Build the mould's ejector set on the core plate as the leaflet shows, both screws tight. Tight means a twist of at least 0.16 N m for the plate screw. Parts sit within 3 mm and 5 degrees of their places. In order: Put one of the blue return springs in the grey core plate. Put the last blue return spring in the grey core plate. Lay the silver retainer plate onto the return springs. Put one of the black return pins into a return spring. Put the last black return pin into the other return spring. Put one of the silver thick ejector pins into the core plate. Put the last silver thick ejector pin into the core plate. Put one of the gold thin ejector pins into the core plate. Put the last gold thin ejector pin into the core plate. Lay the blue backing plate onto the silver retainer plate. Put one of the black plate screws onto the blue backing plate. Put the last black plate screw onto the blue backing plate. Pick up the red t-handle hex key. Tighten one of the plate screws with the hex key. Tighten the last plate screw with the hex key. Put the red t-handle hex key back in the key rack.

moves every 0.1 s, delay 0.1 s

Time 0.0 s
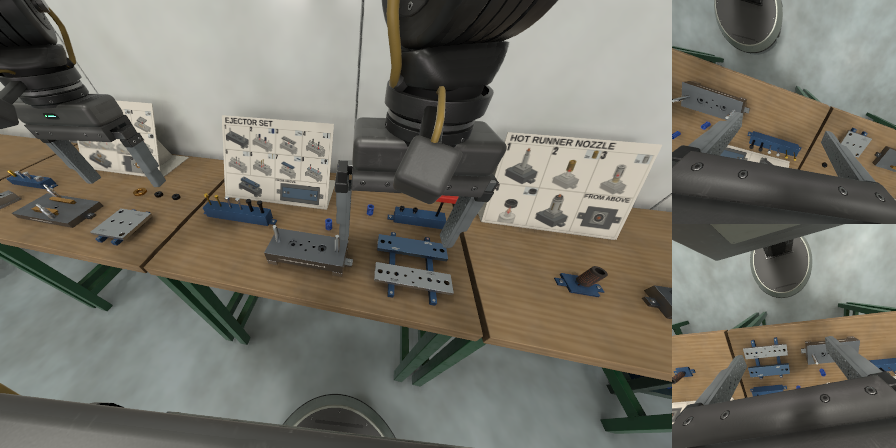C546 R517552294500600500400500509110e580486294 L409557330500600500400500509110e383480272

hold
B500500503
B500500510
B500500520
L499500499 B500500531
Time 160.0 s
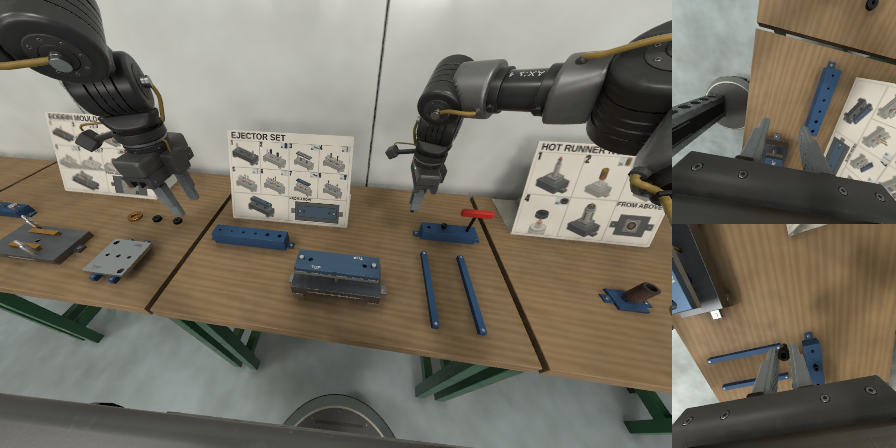C546 R550602364500600500514500599016e584518314 L422577337500600500515500599040e379498294

R457500477e479489499
R457498478
R455498477
R455499476
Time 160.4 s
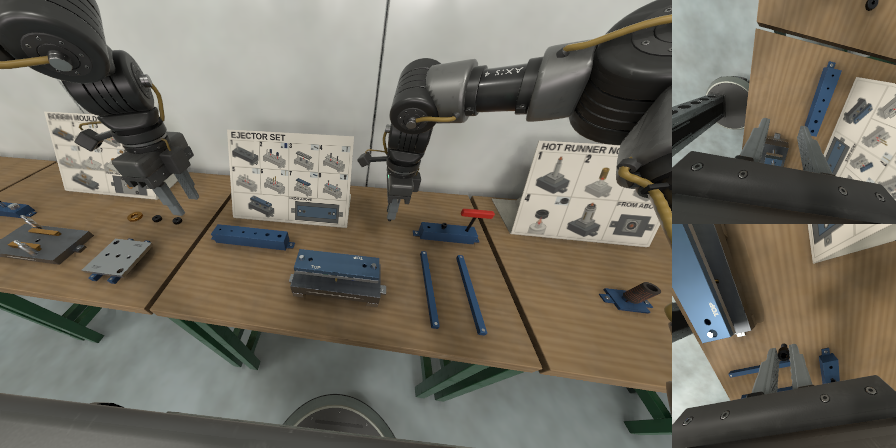C546 R533602355500600500514500599016e576514314 L422577337500600500515500599040e379498294

R456500477
R457500478
R457500479
R457501479
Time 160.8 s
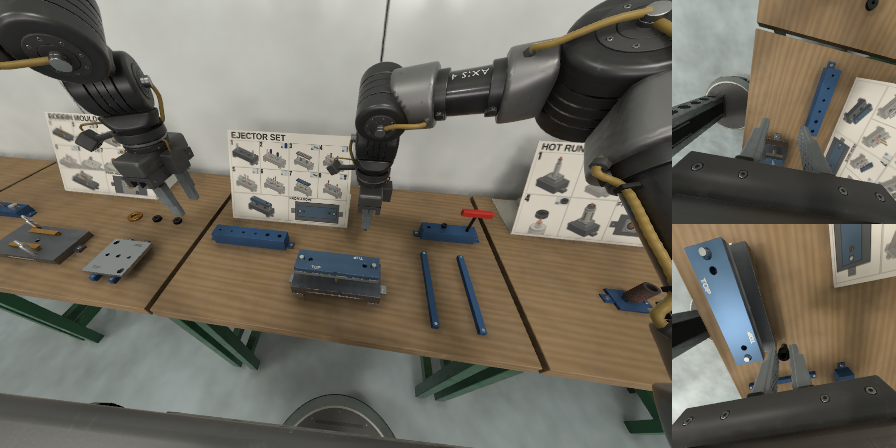C546 R516601347500600500514500599016e566514315 L422577337500600500515500599040e379498294

R456502480
R457503481
R459503482
R464502483
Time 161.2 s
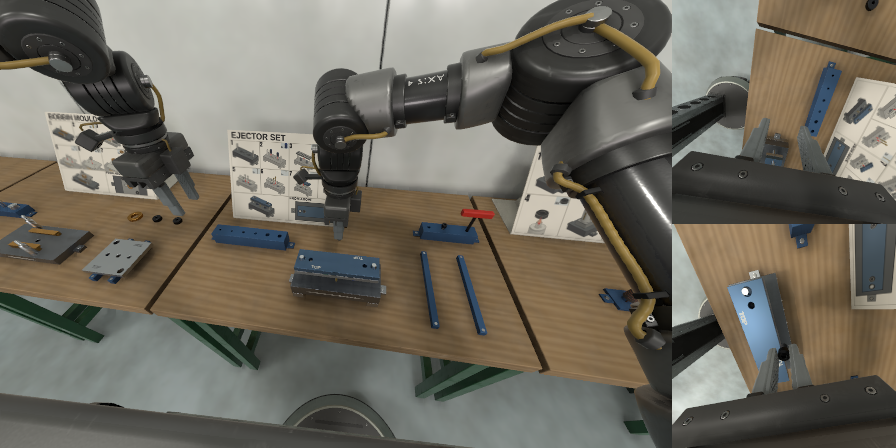C546 R499602339500600500514500599016e553515315 L422577337500600500515500599040e379498294

R470501486
R475502488
R483506492
R490509494
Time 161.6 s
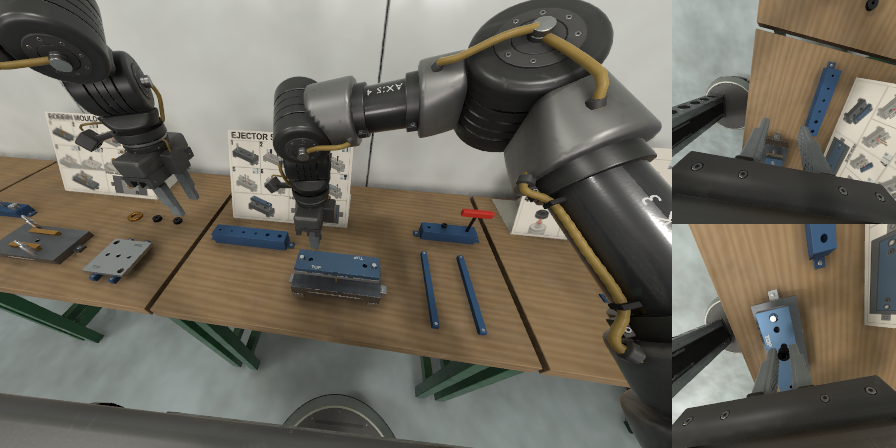C546 R487603333500600500514500599016e543516314 L422577337500600500515500599040e379498294

R496509498
R498507499
hold
hold
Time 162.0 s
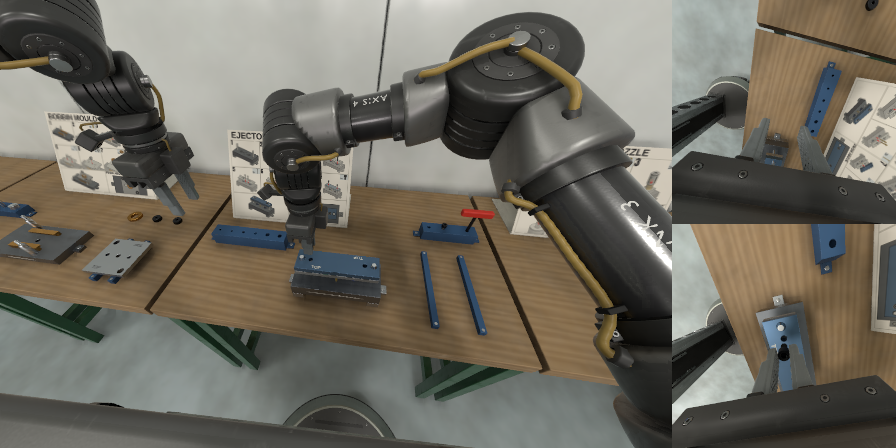C546 R484606332500600500514500599016e540519314 L422577337500600500515500599040e379498294

hold
hold
R500502500
R499504501
R499506500
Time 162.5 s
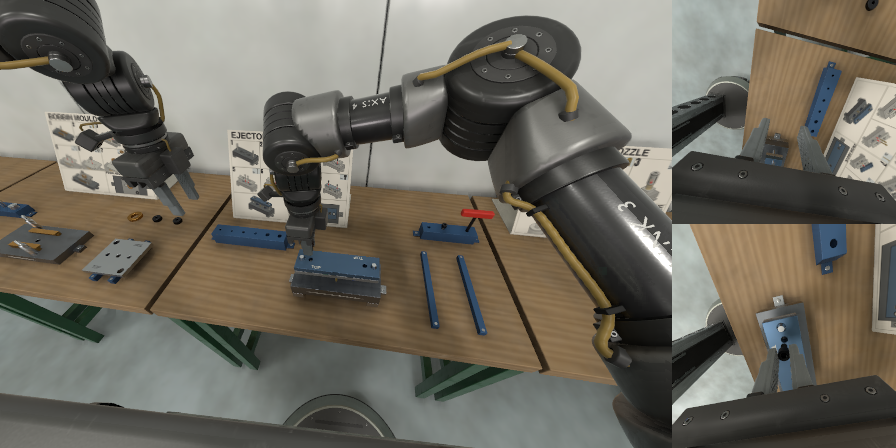C546 R483607332500600500514500599016e540519314 L422577337500600500515500599040e379498294

R500506500
R500506500
R501506500
R500506500
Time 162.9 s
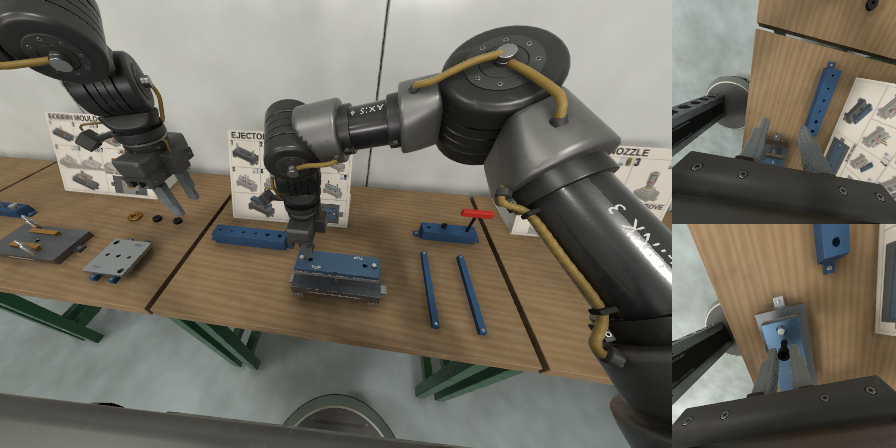C546 R483609332500600500514500599016e540521314 L422577337500600500515500599040e379498294

R501506500
R500506500
R500506499
R500506500
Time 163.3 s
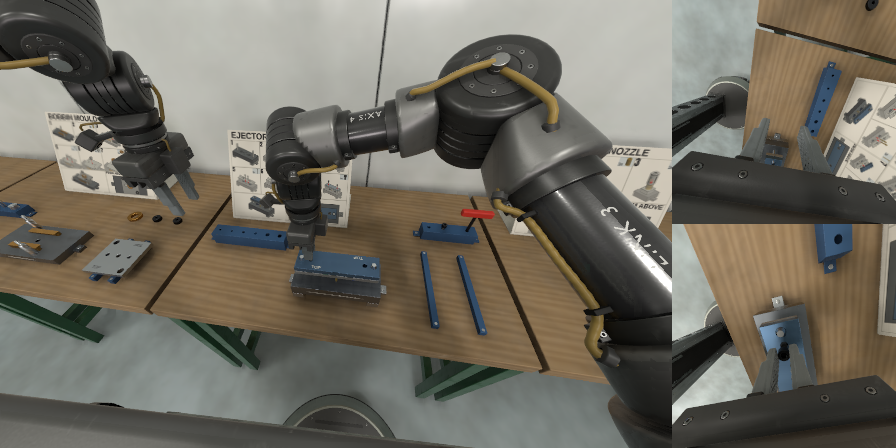C546 R483612332500600500514500599016e540522315 L422577337500600500515500599040e379498294

R500506500
R500506501
R500506500
R500506500
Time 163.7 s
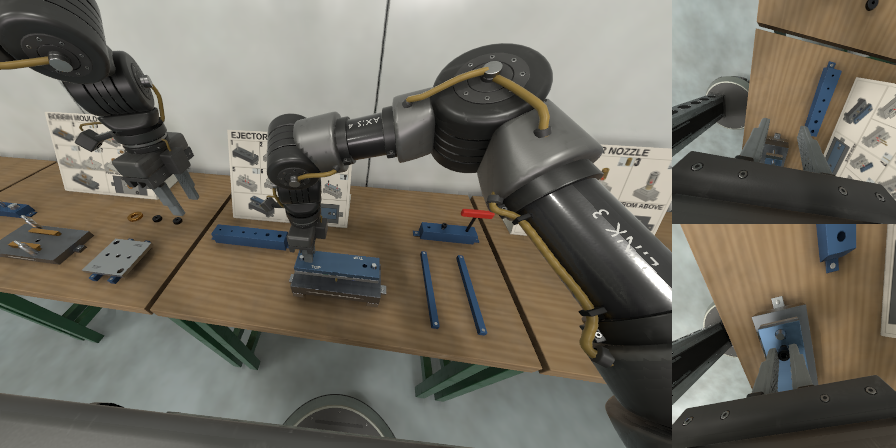C546 R483614332500600500514500599016e539524315 L422577337500600500515500599040e379498294

R500506500
R500500500
hold
hold
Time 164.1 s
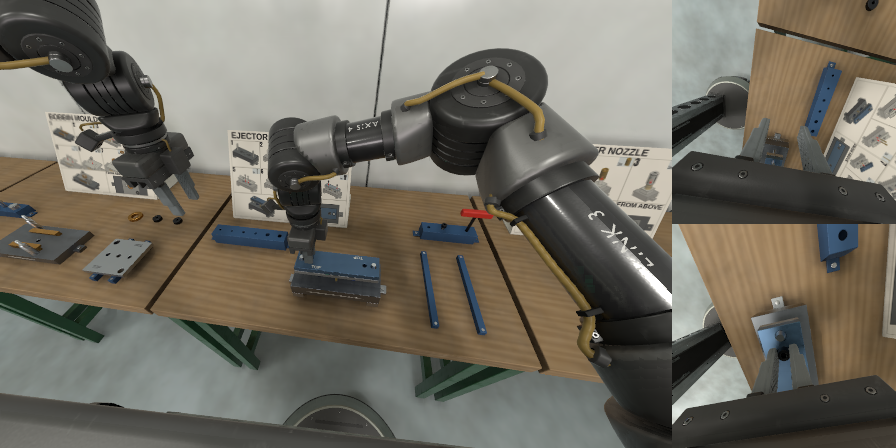C546 R483615332500600500514500599016e539525316 L422577337500600500515500599040e379498294

hold
hold
hold
R500500500500500500510
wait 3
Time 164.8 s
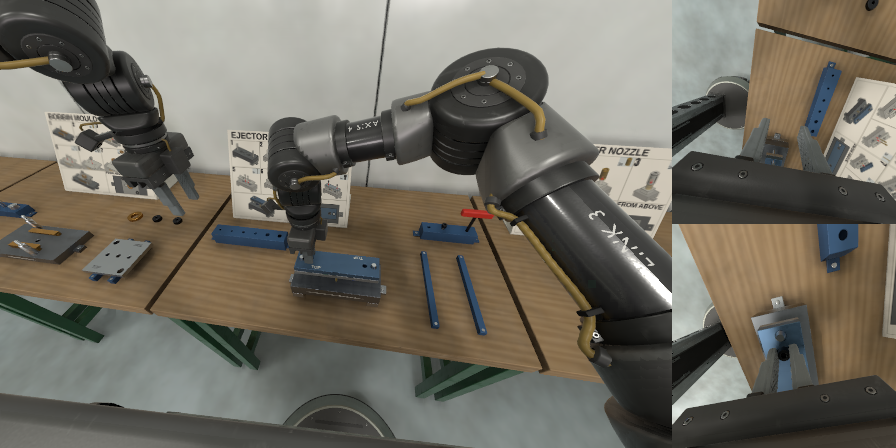C546 R483615332500600500514500599020e539525316 L422577337500600500515500599040e379498294

hold
R500497500
R500493500
R500492500
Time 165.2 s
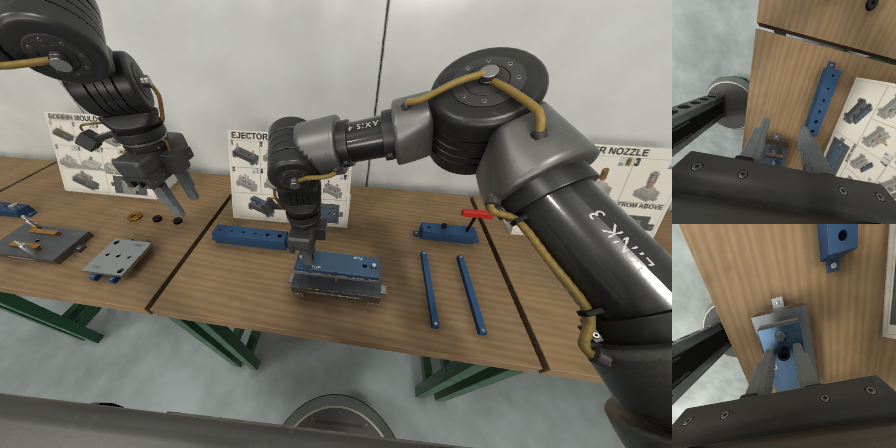C546 R483615332500600500514500599026e539525316 L422577337500600500515500599040e379498294

hold
hold
hold
R500497500
R501494500
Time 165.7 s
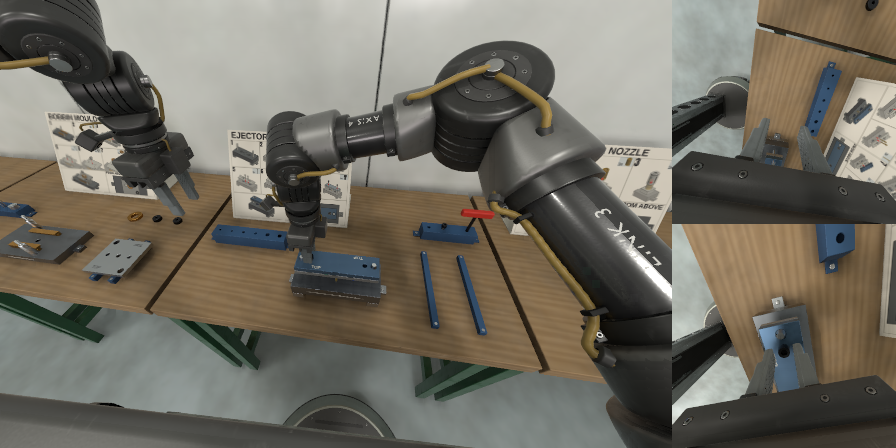C546 R483613332500600500514500599026e539524315 L422577337500600500515500599040e379498294

R502489500
R505486501
R511485504
R518485508
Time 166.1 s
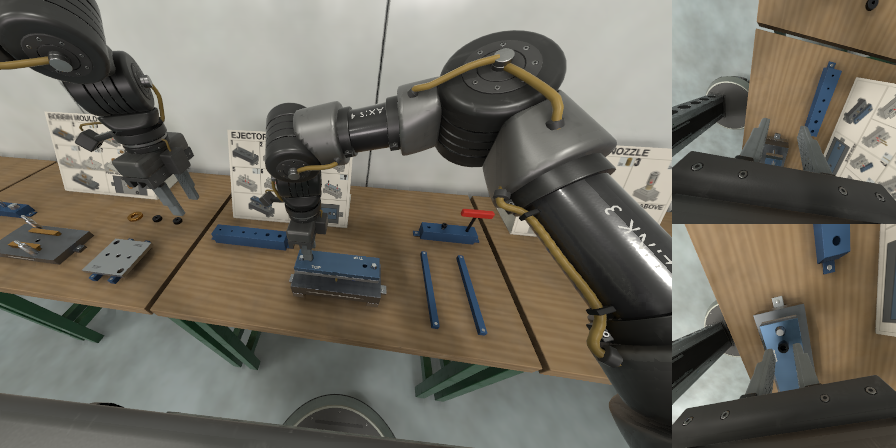C546 R484609332500600500514500599026e540521315 L422577337500600500515500599040e379498294

R526490512
R533494515
R540499516
R544500517
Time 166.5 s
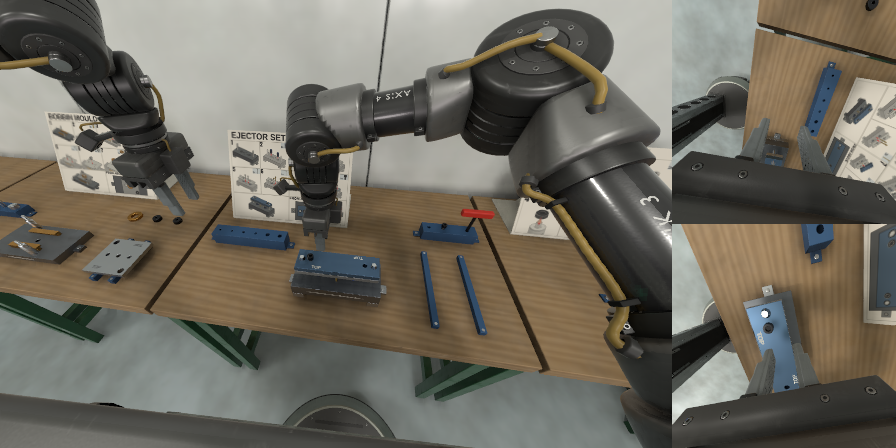C546 R493605336500600500514500599026e548518315 L422577337500600500515500599040e379498294

R546500518
R547500519
R547500520
R547501520
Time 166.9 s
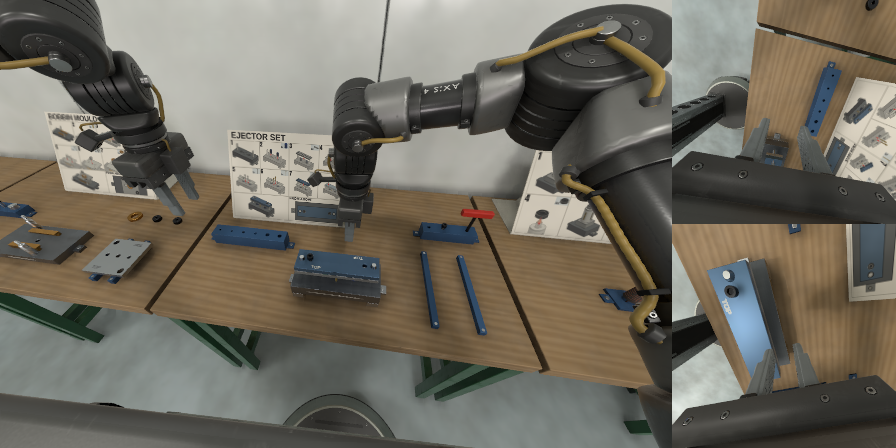C546 R510605343500600500514500599026e563517316 L422577337500600500515500599040e379498294

R548500519
R549499519
R549499519
R548500519
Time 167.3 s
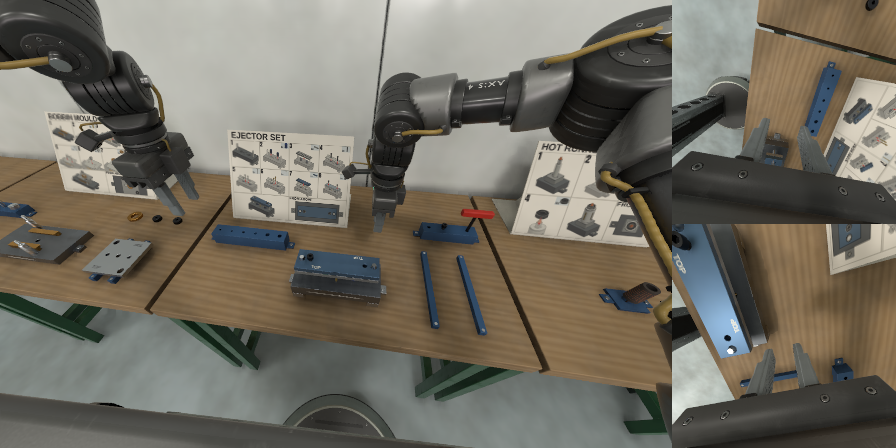C546 R526605350500600500514500599026e576517316 L422577337500600500515500599040e379498294

R547501518
R547502519
R547502519
R547501519
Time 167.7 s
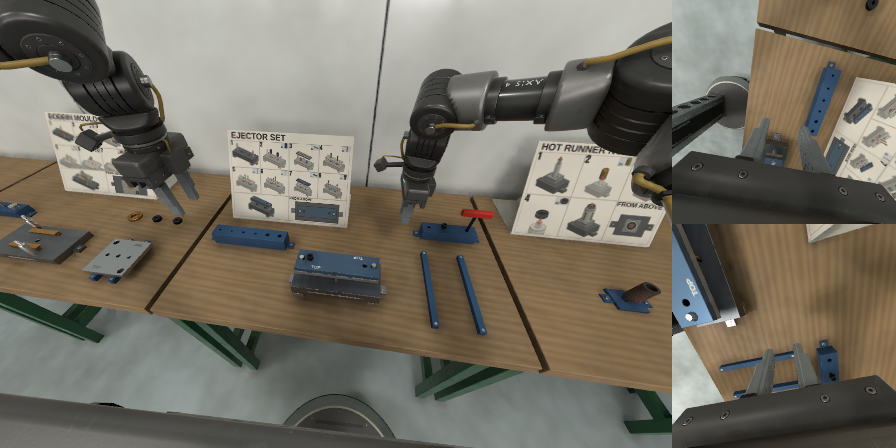C546 R547606358500600500514500599026e587518314 L422577337500600500515500599040e379498294

R547500519
R547500520
R547501522
R546502522
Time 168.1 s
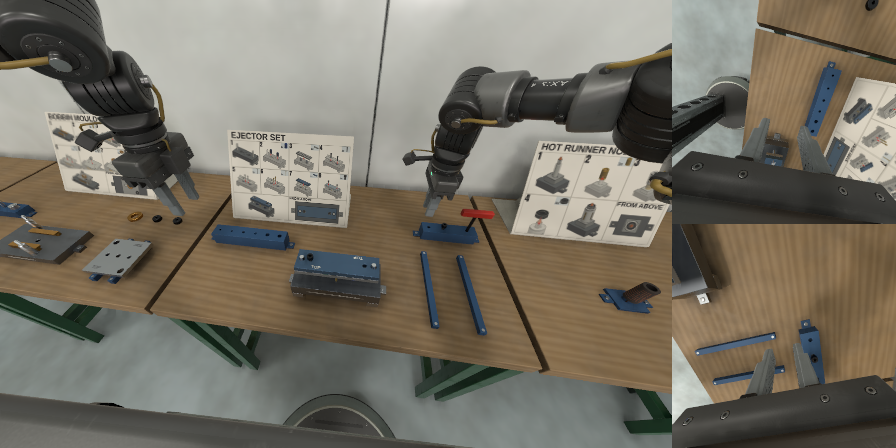C546 R565606366500600500514500599026e593519313 L422577337500600500515500599040e379498294

R545505521
R542511518
R530522513
R518531508
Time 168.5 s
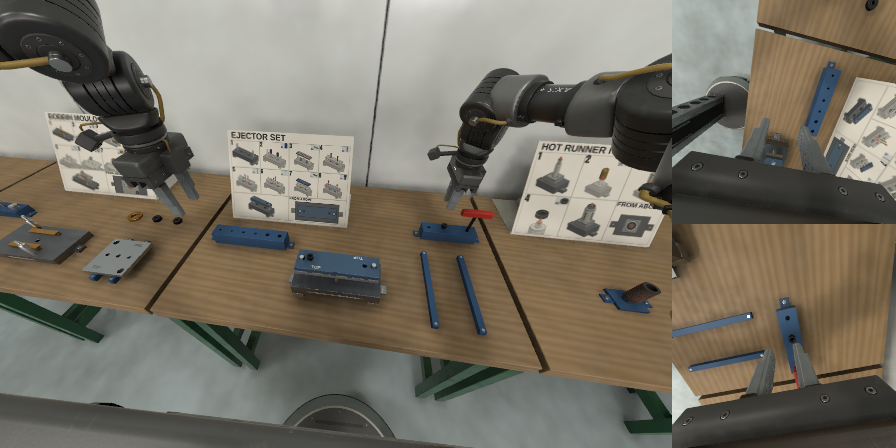C546 R583608374500600499514501599026e594523314 L422577337500600500515500599040e379498294

R506534503
R502531500
R500524499e506521503
R499518499
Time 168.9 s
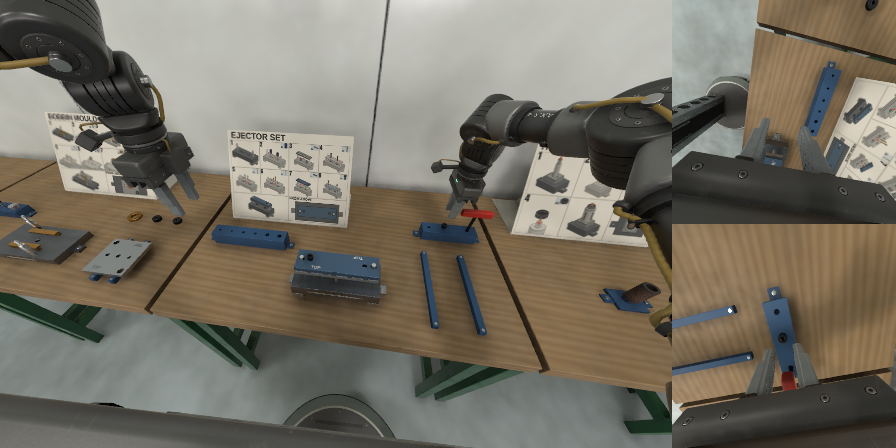C546 R588619376500600499514501599026e595532316 L422577337500600500515500599040e379498294

R500513499
R500509499
R500508499
R499510500
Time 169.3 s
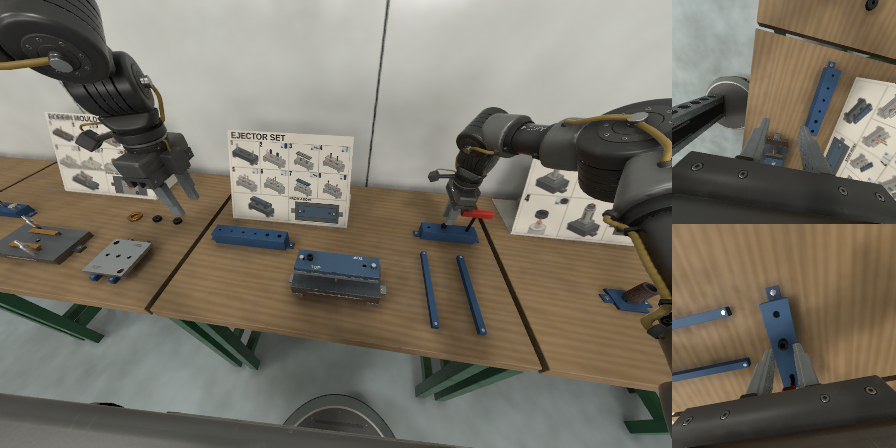C546 R587626376500600500514500599026e596537316 L422577337500600500515500599040e379498294

R499512500
R500511500
R500510500
R500508500
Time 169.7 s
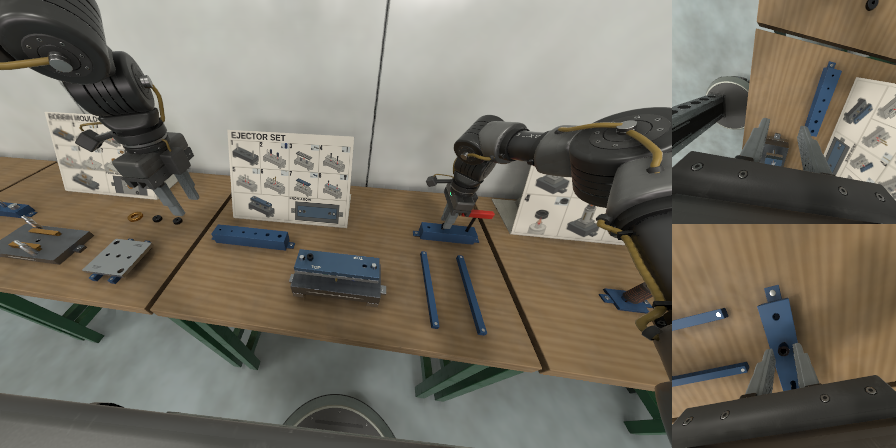C546 R587630375500600500514500599026e596540317 L422577337500600500515500599040e379498294

R499505499
hold
hold
R500499500500500500497
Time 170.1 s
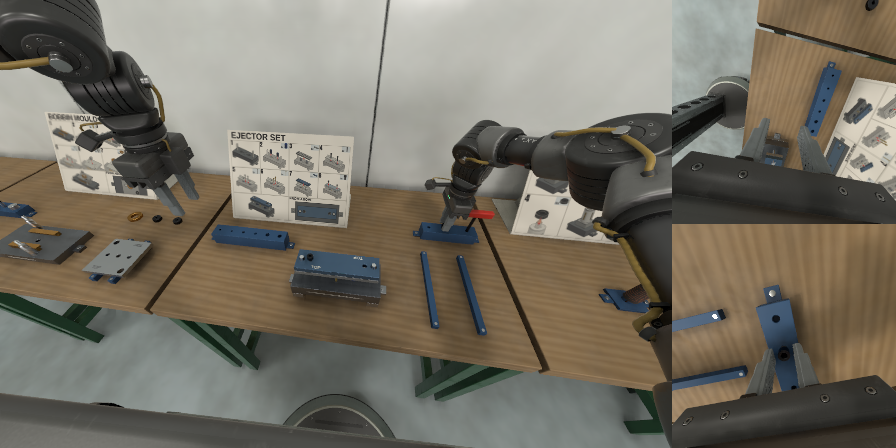C546 R587632375500600500514500599026e596541317 L422577337500600500515500599040e379498294

hold
hold
R500500500500500500497
hold
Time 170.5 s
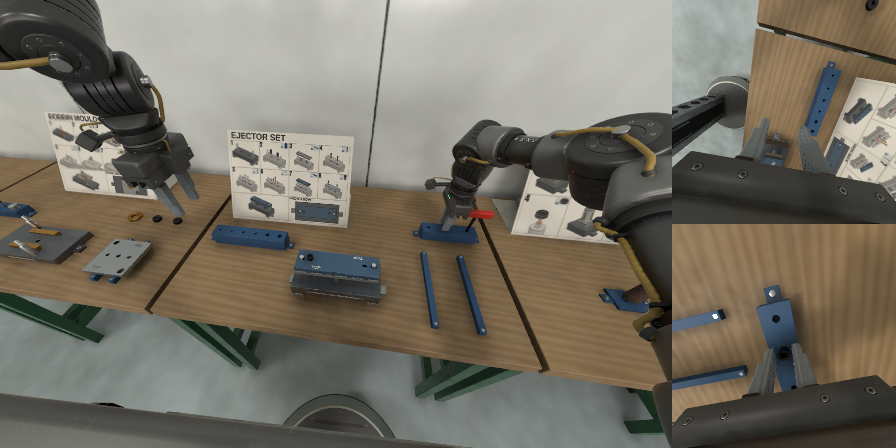C546 R587632375500600500514500599020e596541317 L422577337500600500515500599040e379498294

R500500500500500500497
hold
R500500500500500500497
hold
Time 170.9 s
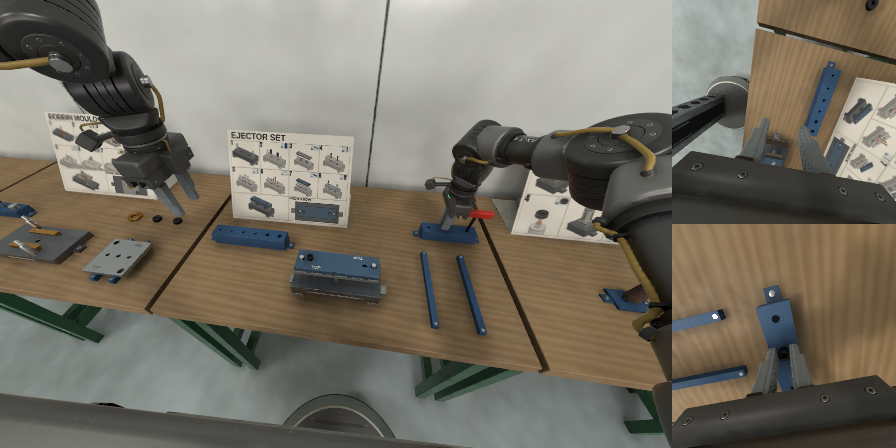C546 R587632375500600500514500599016e596541317 L422577337500600500515500599040e379498294

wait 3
R501497499
R501494499
R501487500
R500482500
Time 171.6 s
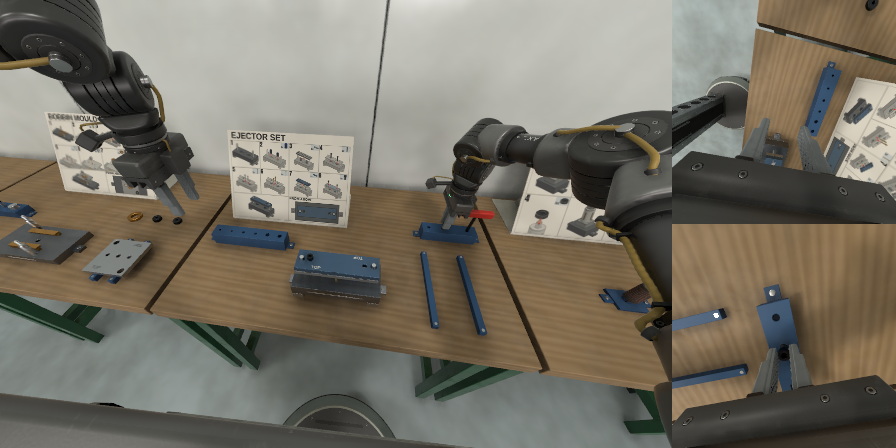C546 R587631375500600500514500599016e596540317 L422577337500600500515500599040e379498294

R500474500
R499468499
R497462498
R493458496
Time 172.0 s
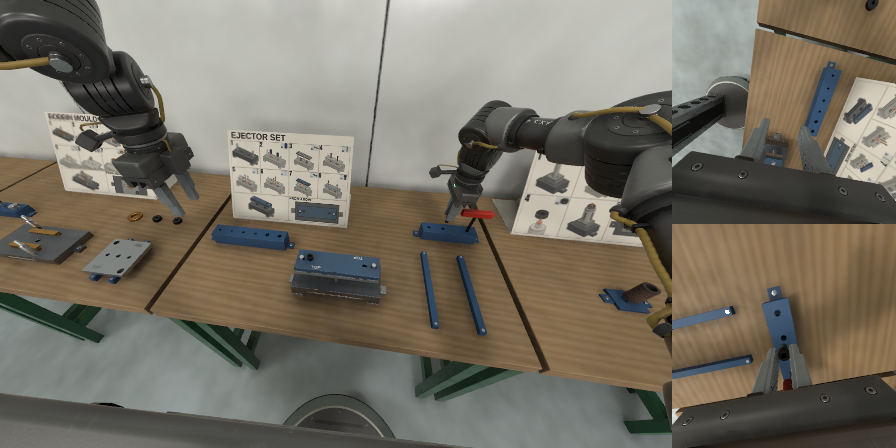C546 R587621375500600500514500599016e596534316 L422577337500600500515500599040e379498294

R485460490
R476466483
R467478477
R462487474
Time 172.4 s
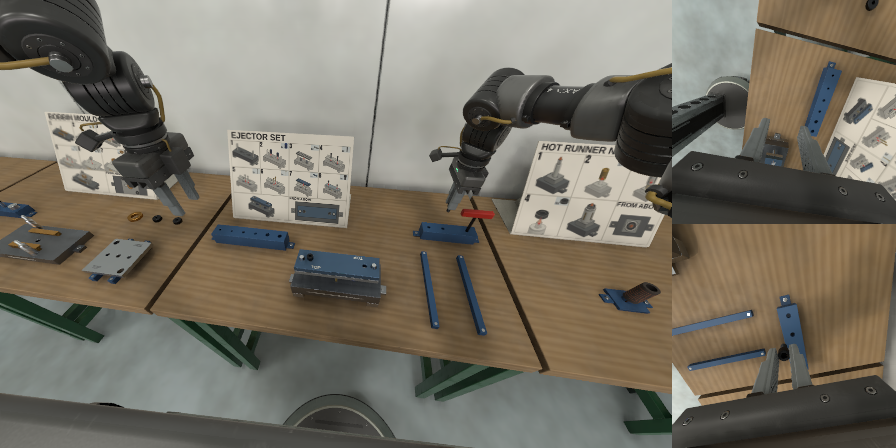C546 R580606371500600500514500599016e597524313 L422577337500600500515500599040e379498294

R458495472e501487494
R457497471
R457499470
R457500471
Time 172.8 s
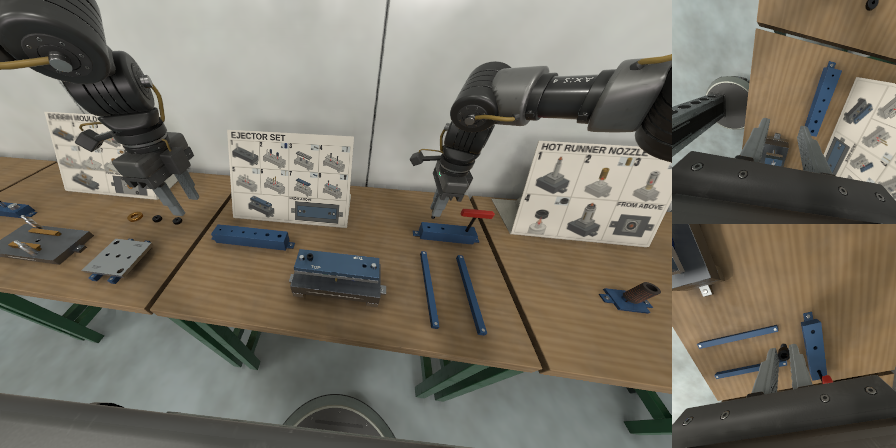C546 R564604360500600500514500599016e598518310 L422577337500600500515500599040e379498294

R458500471e488493501
R458500471e484488501
R458500471
R457500471
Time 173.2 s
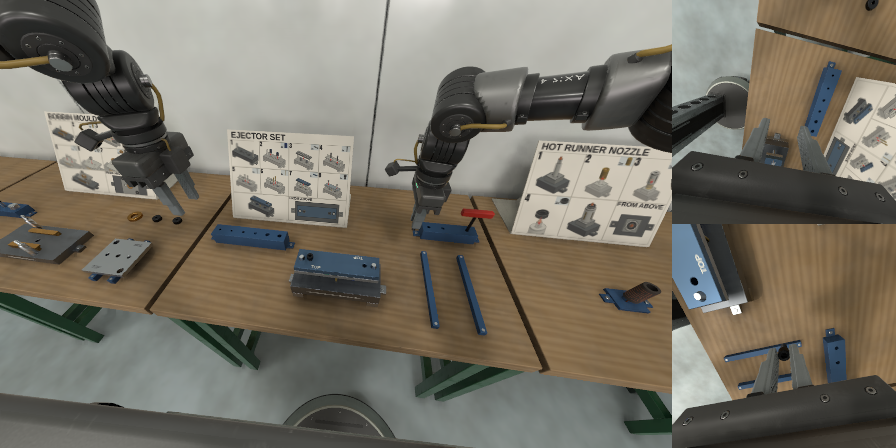C546 R548604349500600500514500599016e593516311 L422577337500600500515500599040e379498294

R458500471
R458500471
R460501471
R461501472
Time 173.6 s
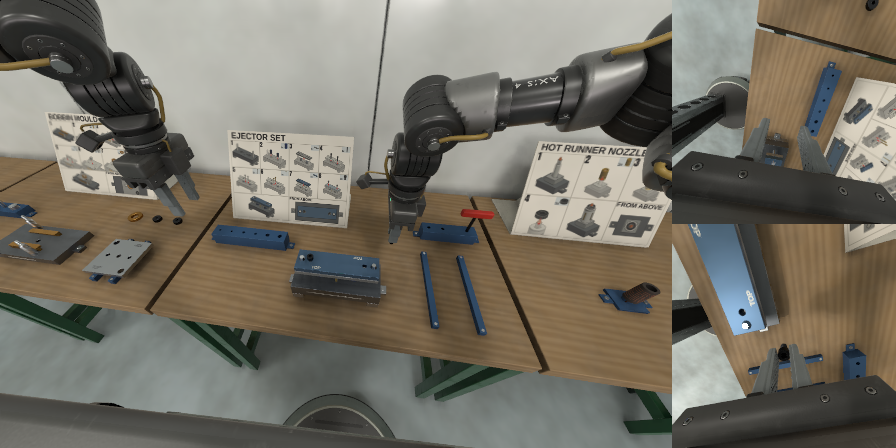C546 R532604338500600500514500599016e585514313 L422577337500600500515500599040e379498294

R465501475
R470503480e476499503
R480509487
R489514492
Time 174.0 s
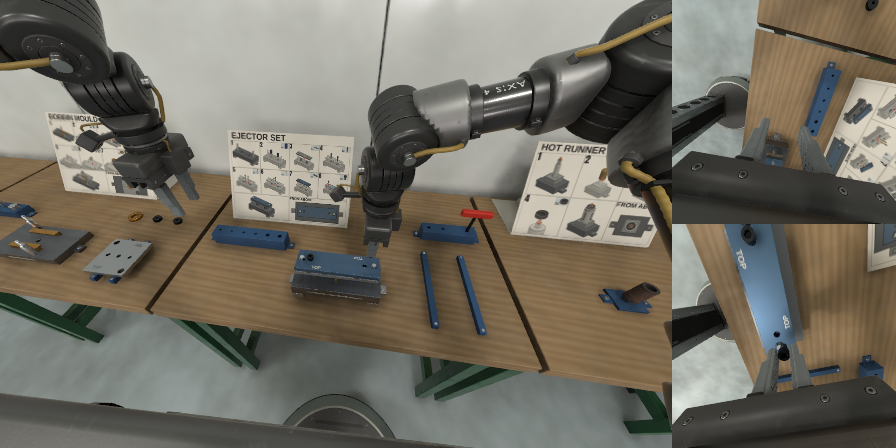C546 R519605329500600500514500599016e576514315 L422577337500600500515500599040e379498294

R496514496
R499509499
R500504500
hold
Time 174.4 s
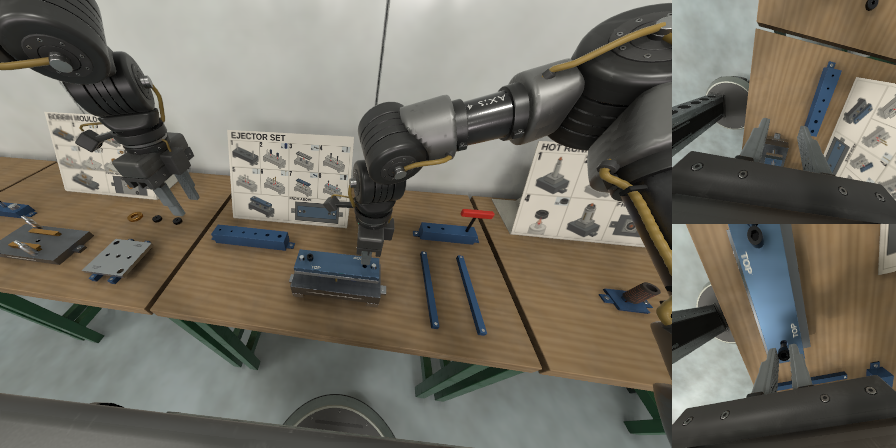C546 R517610327500600500514500599016e572517316 L422577337500600500515500599040e379498294

hold
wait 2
R501500500
R502502500
R502505500
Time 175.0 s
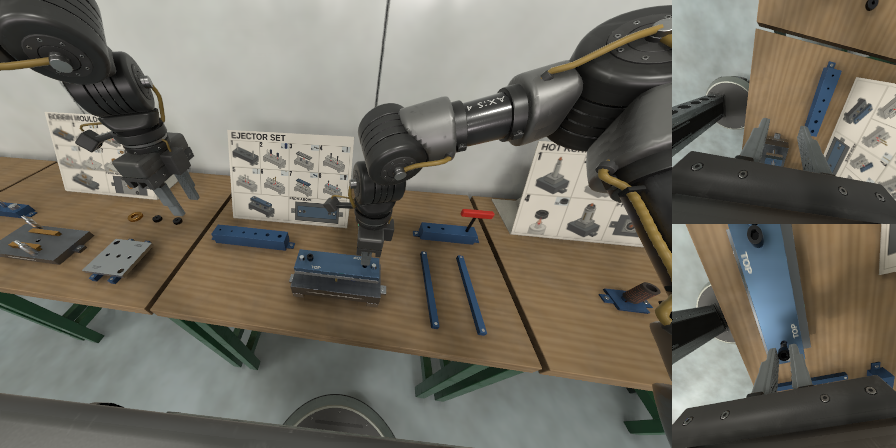C546 R517610327500600500514500599016e573517316 L422577337500600500515500599040e379498294

R501507500
R500507500
R500506500
R500506500
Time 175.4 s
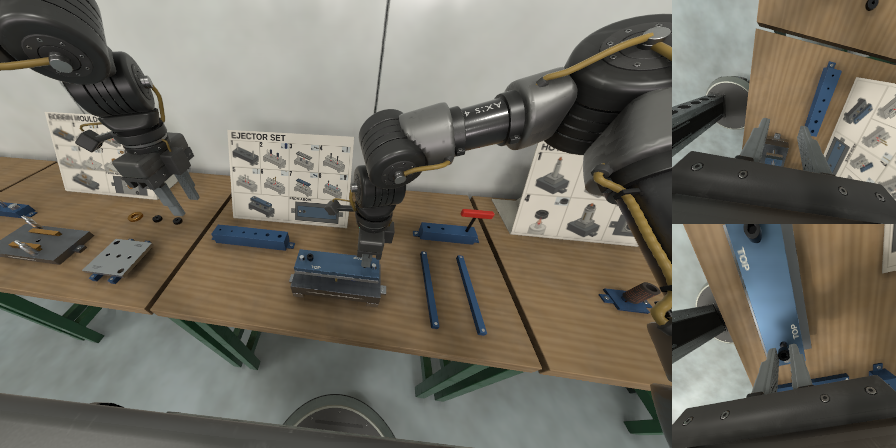C546 R517612327500600500514500599016e573519317 L422577337500600500515500599040e379498294

R500507499
R500507499
R500506500
R501506500500500500497
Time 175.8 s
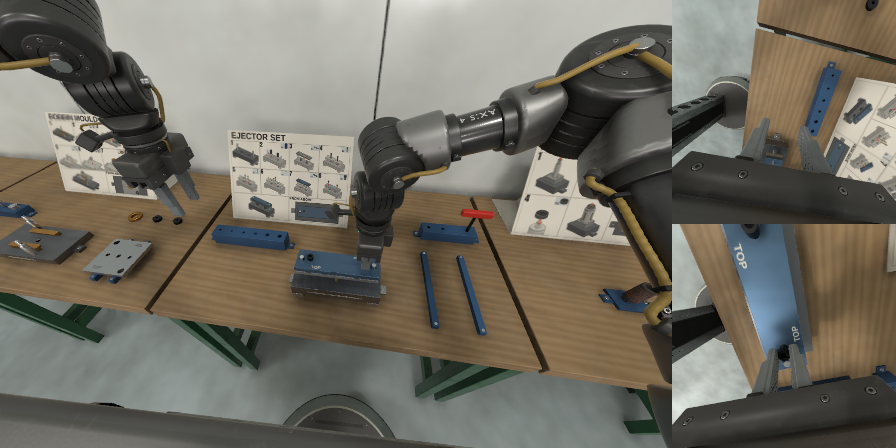C546 R517615327500600500514500599015e573521318 L422577337500600500515500599040e379498294

R501500500500500500508
hold
hold
hold
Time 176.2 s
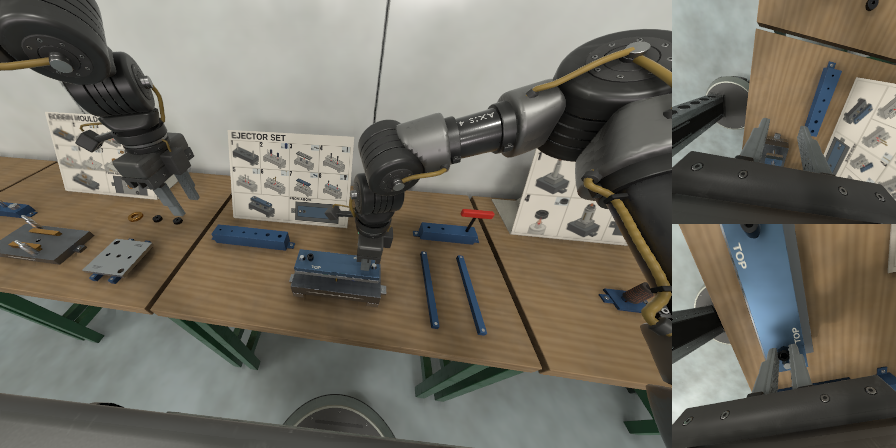C546 R517615327500600500514500599016e573521318 L422577337500600500515500599040e379498294

hold
hold
R500500500
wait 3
R500500500500500500514
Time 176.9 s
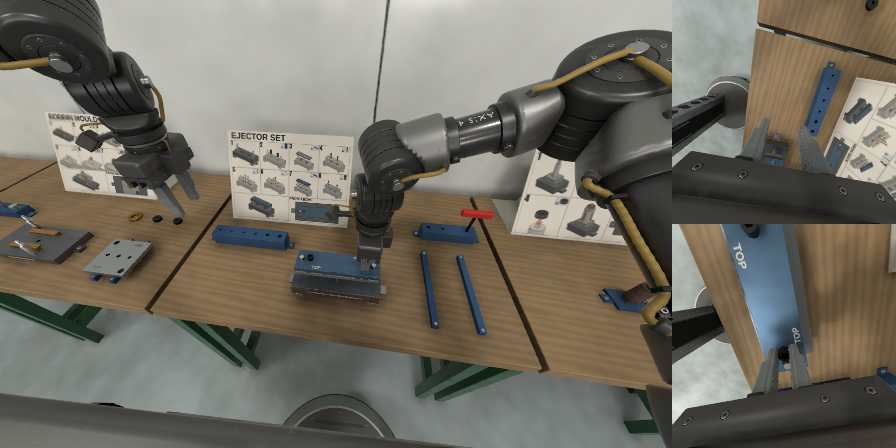C546 R517616327500600500514500599016e573522318 L422577337500600500515500599040e379498294

R500500500500500500510
hold
hold
R500499499
R500494500
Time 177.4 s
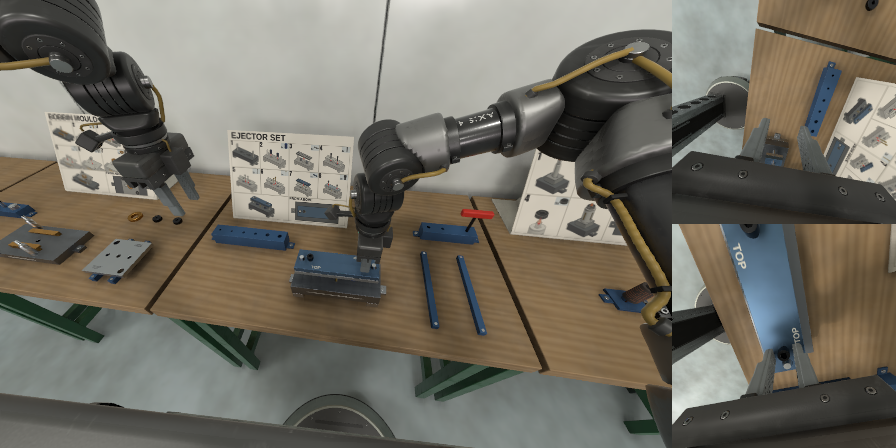C546 R517616327500600500514500599026e573522318 L422577337500600500515500599040e379498294

R500490500
R500491501
hold
hold
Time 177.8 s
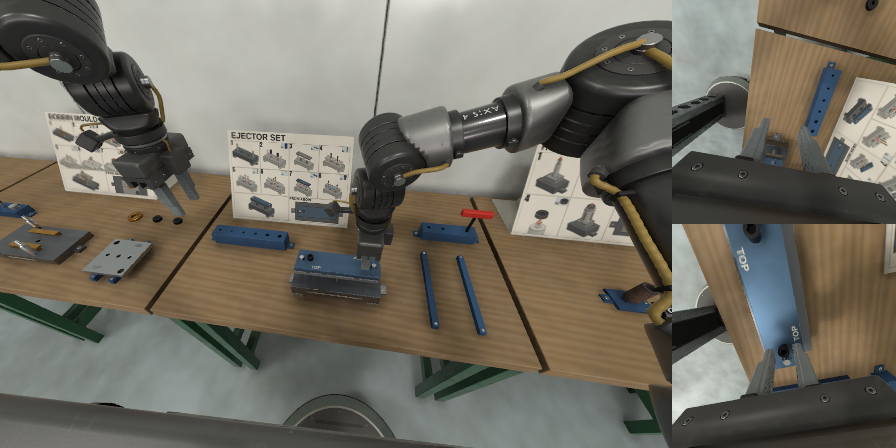C546 R517613327500600500514500599026e573520317 L422577337500600500515500599040e379498294

hold
hold
R500500499500500499504
R500498499
R501494500
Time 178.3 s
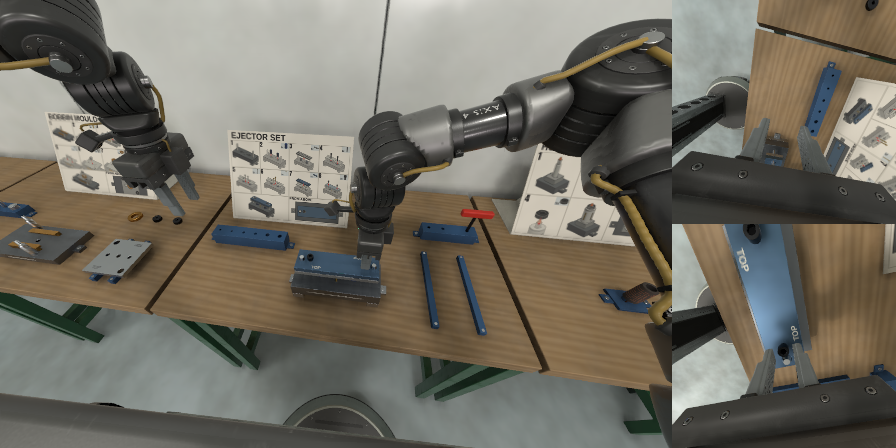C546 R517613327500600500514500599026e573520317 L422577337500600500515500599040e379498294

R502488501
R504483501
R510481504
R517483509
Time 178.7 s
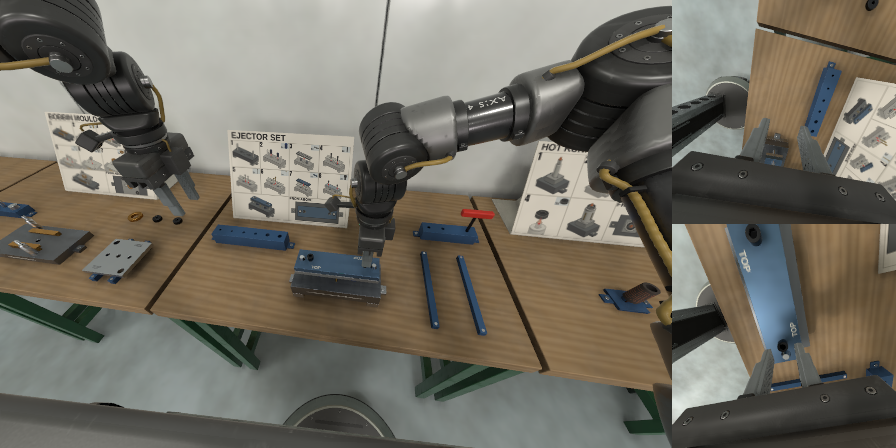C546 R518609328500600500514500599030e573517316 L422577337500600500515500599040e379498294

R528488515
R538494519
R544498522
R545499524
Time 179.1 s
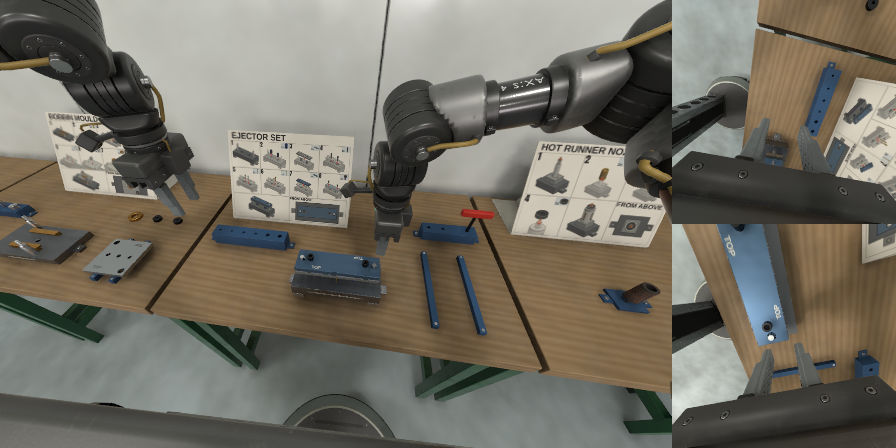C546 R527604332500600500514500599030e582514313 L422577337500600500515500599040e379498294

R543499524
R543499524
R544499523
R545499523e523499491
